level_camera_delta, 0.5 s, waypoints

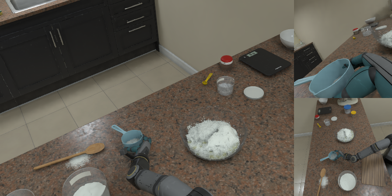R -157 867 788, -58 37 72, 78 0 63, 74, tips 12 -5 105, 18 83 106, 3 80 105. Camera 1834, -8 63 77, 99 12 0

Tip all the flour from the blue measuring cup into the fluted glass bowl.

R500490500500500499485t500519502i499490502m500489499
